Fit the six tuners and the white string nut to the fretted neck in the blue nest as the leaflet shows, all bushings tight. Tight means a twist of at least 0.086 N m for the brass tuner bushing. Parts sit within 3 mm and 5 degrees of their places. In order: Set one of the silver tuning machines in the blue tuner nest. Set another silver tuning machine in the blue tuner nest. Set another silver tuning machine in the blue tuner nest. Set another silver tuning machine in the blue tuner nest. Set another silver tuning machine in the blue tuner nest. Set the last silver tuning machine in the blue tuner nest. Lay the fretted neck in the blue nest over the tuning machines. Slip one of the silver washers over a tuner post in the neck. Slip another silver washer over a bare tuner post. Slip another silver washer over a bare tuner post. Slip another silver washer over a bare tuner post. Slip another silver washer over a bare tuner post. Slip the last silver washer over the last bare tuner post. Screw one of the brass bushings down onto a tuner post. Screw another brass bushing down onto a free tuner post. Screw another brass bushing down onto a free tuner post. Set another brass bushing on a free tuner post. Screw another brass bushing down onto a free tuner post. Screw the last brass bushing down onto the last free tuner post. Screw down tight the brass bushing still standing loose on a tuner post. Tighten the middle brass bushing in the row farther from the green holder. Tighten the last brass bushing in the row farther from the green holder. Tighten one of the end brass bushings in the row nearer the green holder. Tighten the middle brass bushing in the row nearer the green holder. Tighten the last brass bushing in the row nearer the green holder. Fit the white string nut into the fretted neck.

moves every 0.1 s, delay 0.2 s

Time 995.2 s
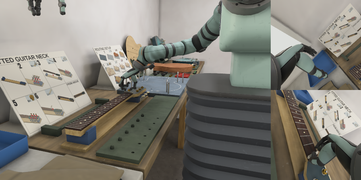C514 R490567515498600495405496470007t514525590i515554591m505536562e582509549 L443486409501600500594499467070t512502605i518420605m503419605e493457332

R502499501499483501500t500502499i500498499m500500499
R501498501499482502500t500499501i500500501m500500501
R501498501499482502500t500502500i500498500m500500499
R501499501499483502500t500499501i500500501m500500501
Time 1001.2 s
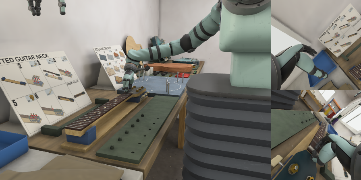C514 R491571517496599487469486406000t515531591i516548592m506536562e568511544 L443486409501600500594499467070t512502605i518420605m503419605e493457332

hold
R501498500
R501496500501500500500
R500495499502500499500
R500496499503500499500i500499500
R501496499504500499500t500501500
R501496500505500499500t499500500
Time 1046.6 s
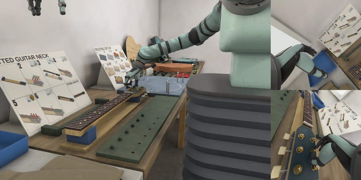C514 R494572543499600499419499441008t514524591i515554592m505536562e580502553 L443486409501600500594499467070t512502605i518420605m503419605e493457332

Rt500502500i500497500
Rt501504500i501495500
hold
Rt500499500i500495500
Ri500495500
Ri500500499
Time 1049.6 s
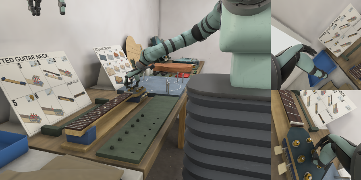C514 R494571543500600500401500485004t510526591i516548592m505537553e584498555 L443486408501600500594499467070t512502605i518420605m503419605e493457332

hold
Rt504509496i501492496
Rt500501500i500499500
Rt500499500i500501500
Rt500498500i500502500
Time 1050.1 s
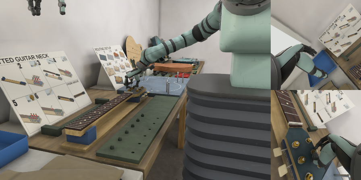C514 R494571543499600499401499487004t510526591i516548592m505537553e585498555 L443486408501600500594499467070t512502605i518420605m503419605e493457332

Rt500497500i500503500
Rt500496500i500504500
Rt500498500i500504500
Rt501500500i499504500m500499503
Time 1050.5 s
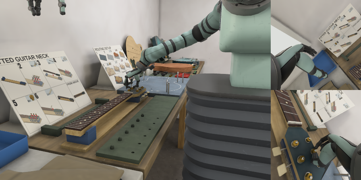C514 R494572544499600499401499487007t510524591i516550592m505537553e585498555 L443486409501600500594499467070t512502605i518420605m503419605e493457332

Rt503501500m500500505
Ri499501500m500499506
Rt503501500m500500505
Rm500500504
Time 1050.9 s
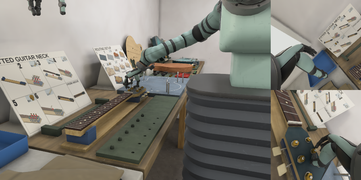C514 R494572544499600499401499487010t512523591i515554592m505537557e585498555 L443486409501600500594499467070t512502605i518420605m503419605e493457332

Rm500500503
R501498499
R501497499500499500500
R501494499500497500500
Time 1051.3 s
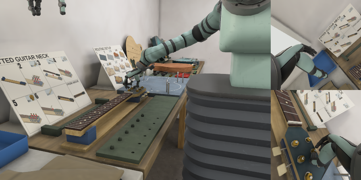C514 R494572544499600499401499487009t514524591i515554592m505536562e585498555 L443486409501600500594499467070t512502605i518420605m503419605e493457332

R501492499500495500500
R501491501500492500500
R502491502500490500500
R503494504500487500500
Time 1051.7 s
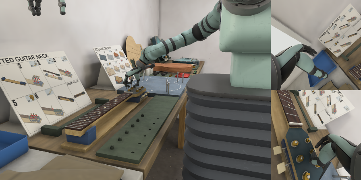C514 R494569544499600499402499479009t514524591i515554592m505536562e584496556 L443486409501600500594499467070t512502605i518420605m503419605e493457332

R503496506500484499500
R503497507500483500500
R504498507500482500500
R504499508500482500500
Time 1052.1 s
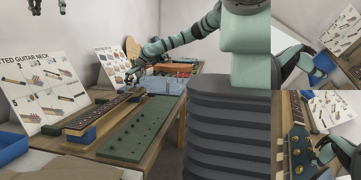C514 R495568547500600499409499458009t514524591i515554592m505536562e584496556 L443486409501600500594499467070t512502605i518420605m503419605e493457332

R504499508500482500500
R504499507500482500500
R504498507500483500500
R504500506501486500500
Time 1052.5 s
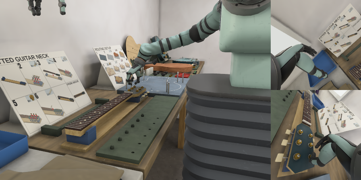C514 R497568550500600499425499434009t514524591i515554592m505536562e580499554 L443486409501600500594499467070t512502605i518420605m503419605e493457332

R502502503501490500500
R502504501500493500500
R501505500
R501504500501499500500
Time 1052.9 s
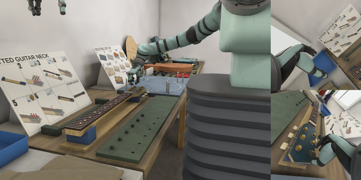C514 R497569552500600499437499422009t514524591i515554592m505536562e576501552 L443486409501600500594499467070t512502605i518420605m503419605e493457332

R501503500
R501502500
R501501499
hold
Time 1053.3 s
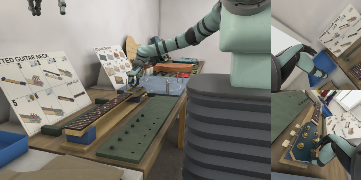C514 R497571553500600499438499422009t514524591i515554592m505536562e576502551 L443486409501600500594499467070t512502605i518420605m503419605e493457332

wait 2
Rt500505500i500495500
hold
Rt501504500i501495500
Rt501498500i501495500
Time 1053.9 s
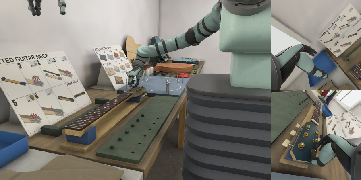C514 R498572552500600500438499422006t514526591i515552592m505536562e576503551 L443486409501600500594499467070t512502605i518420605m503419605e493457332

Rt500498499i500498500
Rt501504497i501494497m500500499
Rt501512494i502490493m500500497
Rt502516492i503486490
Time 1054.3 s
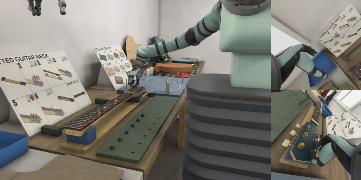C514 R497572552500600500438499422004t514525591i515548592m505536562e575503551 L443486409501600500594499467070t512502605i518420605m503419605e493457332

Rm500500497
Rt502516491i503485490m500500497
Ri503485490
Rm500500497
hold
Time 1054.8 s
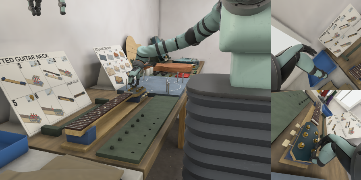C514 R497572552500600500438499422003t514527590i515548592m505536558e576503551 L443486409501600500594499467070t512502605i518420605m503419605e493457332

R501499500500501500500
R501498500500504500500m500500498
R501498500500507500500
R501499500500509500500
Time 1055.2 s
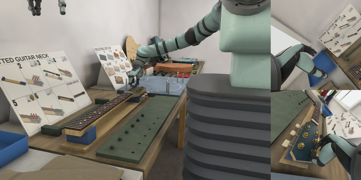C514 R498572552500600500436500423003t514527590i515548592m506536555e576502552 L443486409501600500594499467070t512502605i518420605m503419605e493457332

R501499500500510500500t503516491m500501499
R501498501500511500500
R501499501500511500500e506495503
R501499501500511501500e505494503
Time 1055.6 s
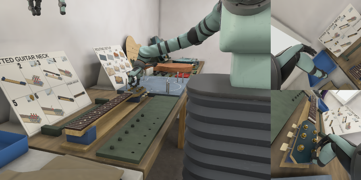C514 R498572552500600500425500434003t513527591i515548592m506537553e580502553 L443486408501600500594499467070t512502605i518420605m503419605e493457332

R501499501499511501500e506496503
R501499501499511500500
R501499501500511500500
R501499501500511500500
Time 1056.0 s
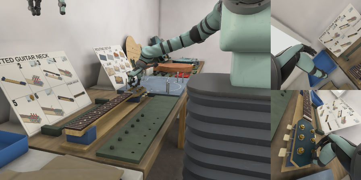C514 R497572552500600499415499447003t512527590i515548592m506537553e583499554 L443487408501600500594499467070t512502605i518420605m503419605e493457332

R501499502500510500500
R501499502500508500500
R501499502500506500500
hold
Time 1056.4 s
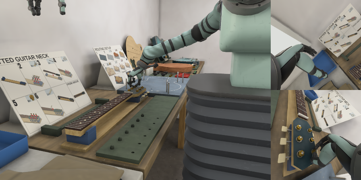C514 R497572552500600499409499459003t511527590i515548592m506537553e584497555 L443486408501600500594499467070t512502605i518420605m503419605e493457332

hold
Rt505513494i502488493
Rt502505498i501496498
R501499501t500499500i499500500
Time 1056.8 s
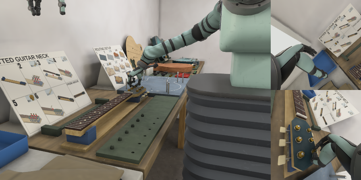C514 R497572553499600499408499461003t511527591i516548592m506537553e585497556 L443486408501600500594499467070t512502605i518420605m503419605e493457332

Rt499498500i498502500
Rt499497500i499502500
Rt500497500i500503500
Rt500497500i500504500
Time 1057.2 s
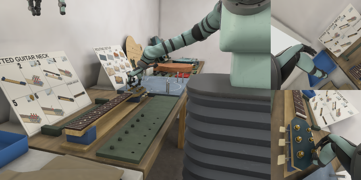C514 R497572553500600499408499461006t511525590i515550592m506537553e585497556 L443486409501600500594499467070t512502605i518420605m503419605e493457332

Rt500499500
Rt501500500i499503499m500499503
Rt502501500m500500505
Rt503501500m500500505
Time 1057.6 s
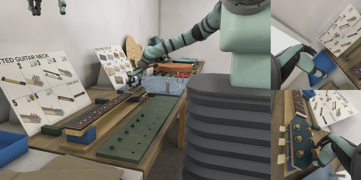C514 R497572553500600499408499462010t511523590i515554592m506537554e585497556 L443486409501600500594499467070t512502605i518420605m503419605e493457332

Rm500500505
Rm500500504
Rm500500503
R501497499m500500502
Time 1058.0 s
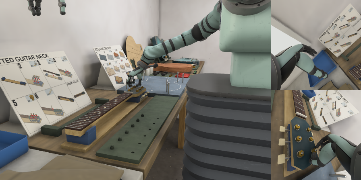C514 R497572553500600499408499461009t514524591i515555591m506537560e585497556 L443486409501600500594499467070t512502605i518420605m503419605e493457332

R501495500
R501493500
R501491499500499500500
R503491498
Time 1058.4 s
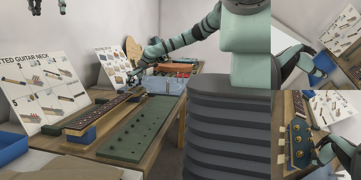C514 R498570553500600499408499461009t514524590i515555591m506537562e585496556 L443486409501600500594499467070t512502605i518420605m503419605e493457332

R505492497500499500500
R509495496500498500500
R513497495500498500500
R514498495500498500500
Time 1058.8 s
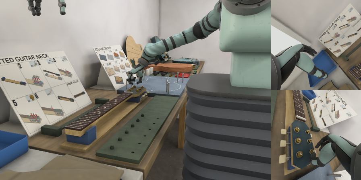C514 R500568552500600500409500459009t514524590i515555591m506537562e587494557 L443486409501600500594499467070t512502605i518420605m503419605e493457332

R514498494500498500500
R514499494500498500500
R512500495500498500500
R508502497
